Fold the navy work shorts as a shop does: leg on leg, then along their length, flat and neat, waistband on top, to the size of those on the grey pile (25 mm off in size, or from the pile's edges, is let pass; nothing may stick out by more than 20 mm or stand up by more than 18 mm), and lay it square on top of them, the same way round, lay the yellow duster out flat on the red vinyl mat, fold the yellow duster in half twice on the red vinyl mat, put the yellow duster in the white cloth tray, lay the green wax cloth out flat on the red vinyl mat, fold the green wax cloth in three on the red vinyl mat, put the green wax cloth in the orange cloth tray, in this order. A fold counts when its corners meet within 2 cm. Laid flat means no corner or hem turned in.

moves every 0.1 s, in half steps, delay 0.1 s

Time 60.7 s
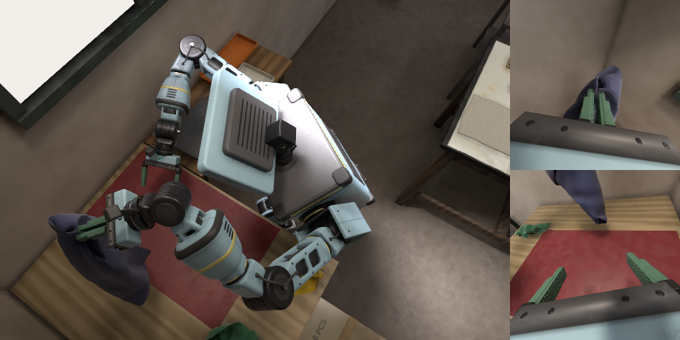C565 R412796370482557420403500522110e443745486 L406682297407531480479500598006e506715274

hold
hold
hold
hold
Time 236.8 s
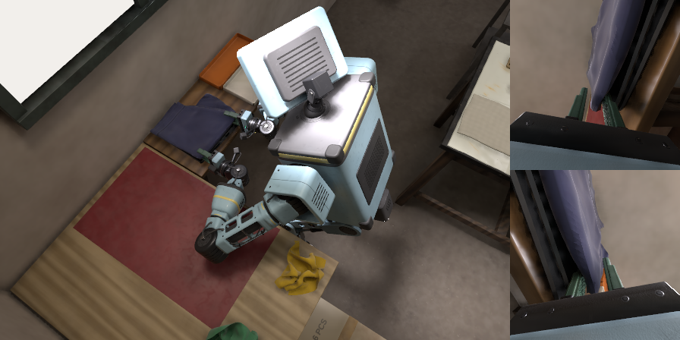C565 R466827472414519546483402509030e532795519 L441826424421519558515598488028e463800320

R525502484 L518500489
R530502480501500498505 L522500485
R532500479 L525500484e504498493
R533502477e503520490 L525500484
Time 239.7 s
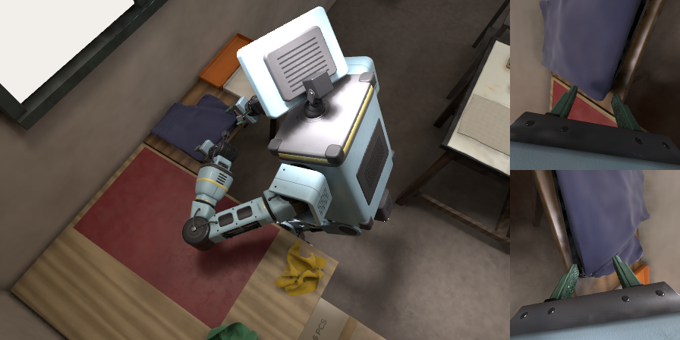C565 R474825469442578521433439542065e540797525 L444825421450579536567561457066e454785326

R499514502487502474500 L500516500484500475500
R500522500494502483500 L500522500490500485500
R500530500499502493500 L499530502497500494500
R500528500 L500530500
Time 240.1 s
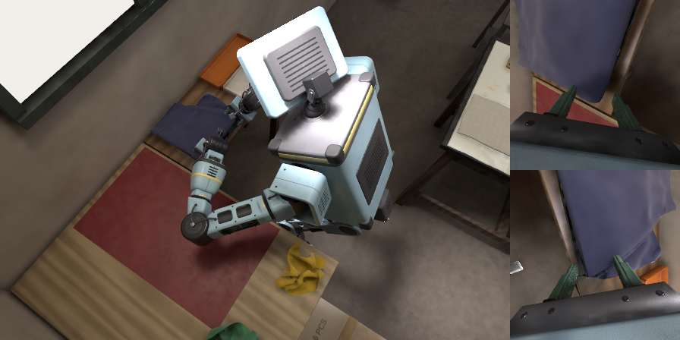C565 R474829469456588517426453548065e539797523 L443829421462588528574547452066e453783329

R500520500 L500520500
L500510500
L500504500
hold
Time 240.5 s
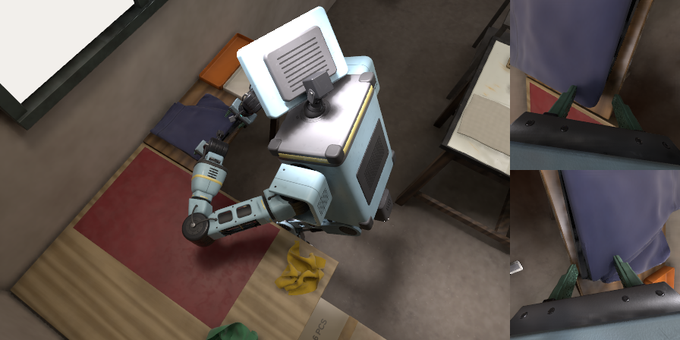C565 R474833469456588517426453548065e539799523 L443833421463588528575547452066e453786329

R500500500501500498500
hold
hold
R503504499 L501502498
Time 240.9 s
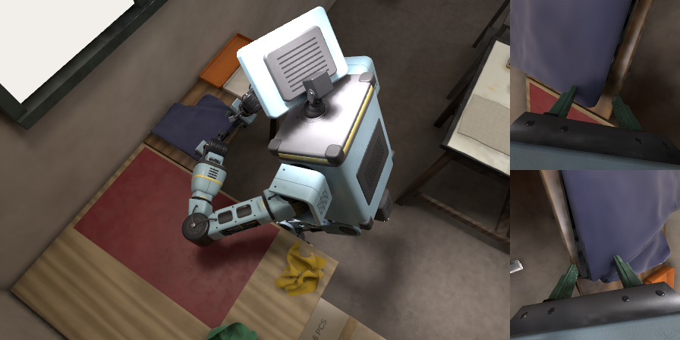C565 R474833469456588517425454548065e539799523 L443833421463588528575547452066e453786329

R504506497 L504504497
R506506497 L506504497
R507502495 L507502495
R507500495 L508500493
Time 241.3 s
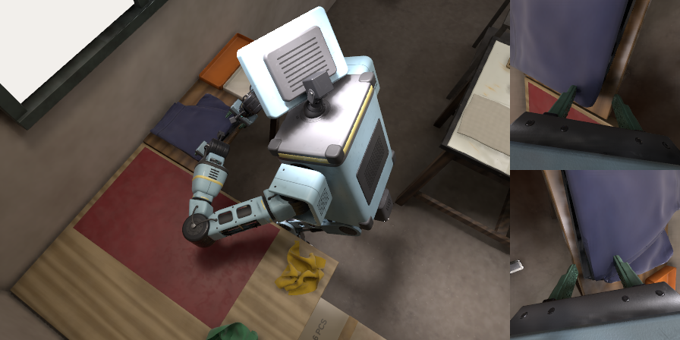C565 R475834468456588517425454548065e539800523 L444834421463588528575547453066e454786329

R508500493 L510500494
R508500493 L510500494
R507500495 L507500495
R506500497 L505500496
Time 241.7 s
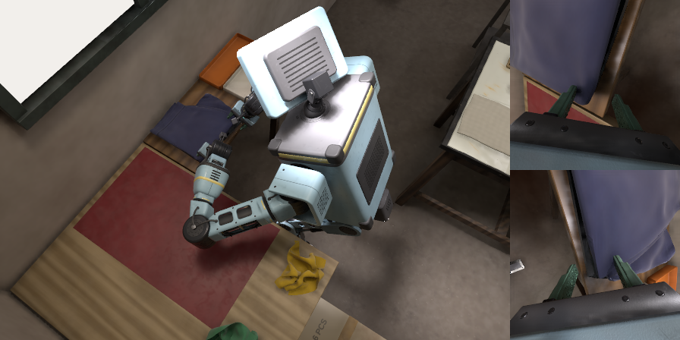C565 R477834467456588517425453548065e540800522 L446834419463588529574547452066e454786328

hold
hold
hold
R497496501 L499498502
R495492504 L495494504
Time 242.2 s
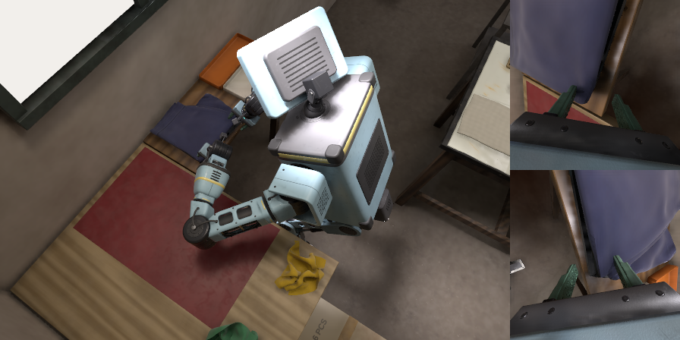C565 R477834467456588517425454548065e540800522 L447834419463588528574547452066e454786327

R492488507502502501500e494486503 L492490507e495488509
R488488509 L488490509499500502500
R483494509 L484496512
R484504507 L484504512
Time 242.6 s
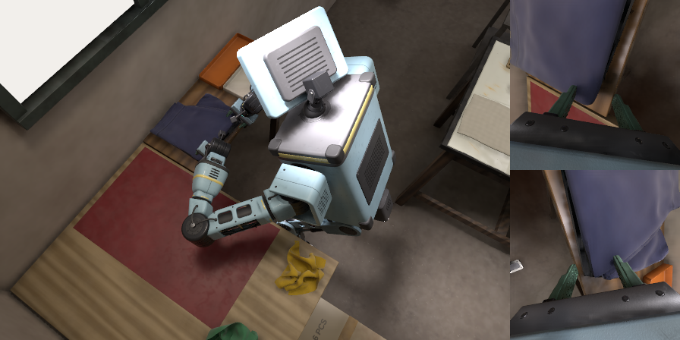C565 R475831468456588519426453548065e539798523 L444832421462588528574547452066e453785329

R488512505 L489510508
R495518502 L496516503
R500516500 L500516500
R502512501 L500512500
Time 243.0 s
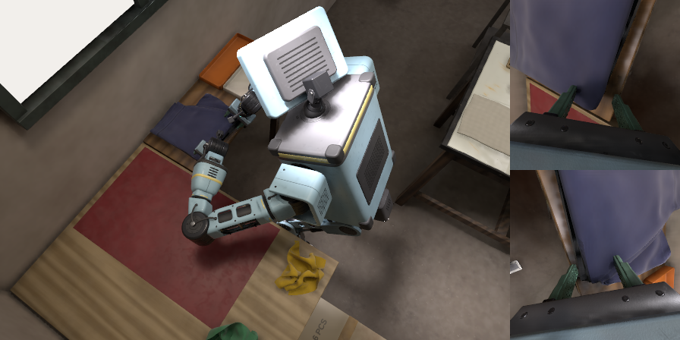C565 R473834469456588518426453548065e539799522 L443835422462588528574547452066e453786330

L500508500
hold
hold
hold
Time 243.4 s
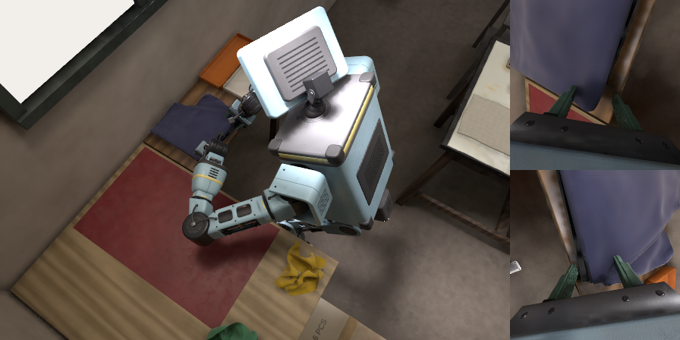C565 R473835469456588518426453548066e539799523 L443835422462588528574548453066e453786330

R504504497 L505504496
R507504495 L508504493
R510504494498498499500 L509504491497500496500
R511506492 L509504491
R511506492 L511504492
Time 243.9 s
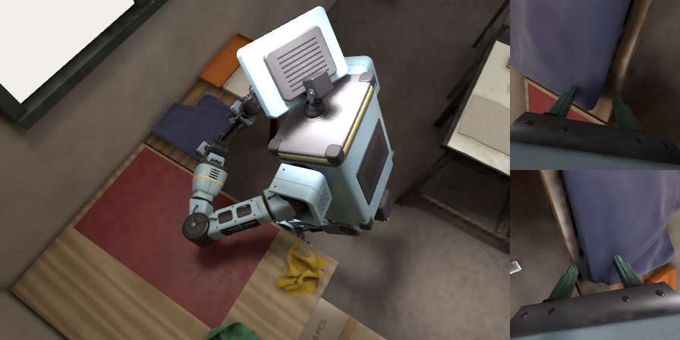C565 R474835469455588518426452547066e540800523 L444835421462588528574547453066e454786329

R511506492 L511506492
R508506493 L508506493
hold
hold
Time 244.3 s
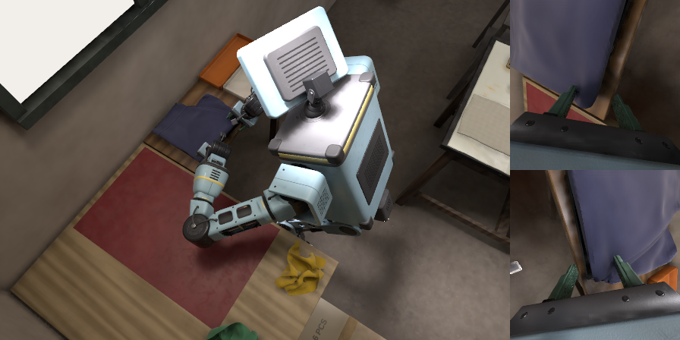C565 R476835467455587518426452547066e540800522 L445835420462588528574547453066e454787329

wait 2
R503498499
R503490502
R499486511498500495500
R495484520
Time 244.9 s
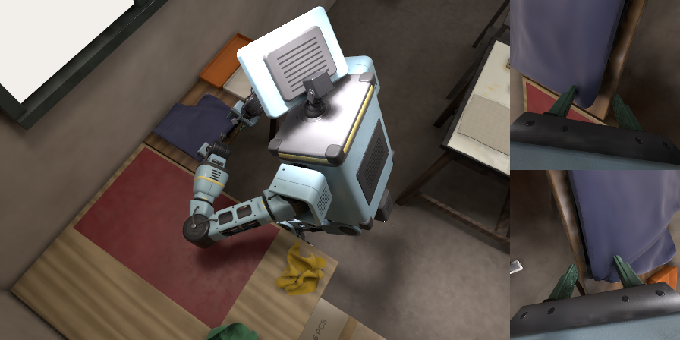C565 R476834467455588518426453547065e540800523 L445835420462588528574547453066e454787329

R492490527
R490498531
R492510527
R494518519
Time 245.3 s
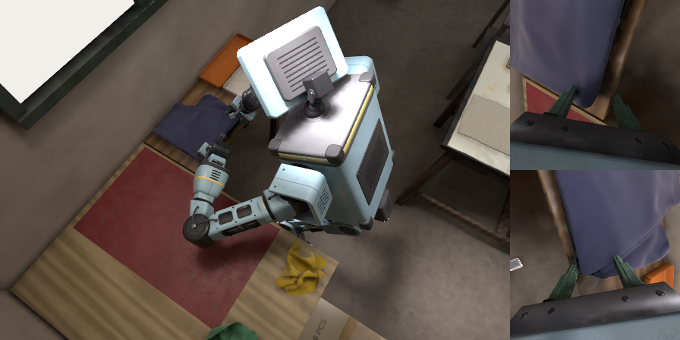C565 R474833473457589517425454548065e542798525 L445835420462588528574547453066e454787329

R497520510
R499522506
R499522506
hold
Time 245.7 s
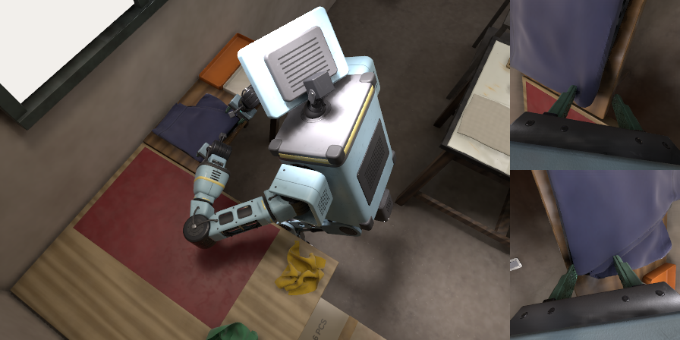C565 R474834475457589516425455548065e543798526 L445835420462588528574547453066e454787328

hold
R499512506501500498503
R500504504500500496508
R504494500500500491500
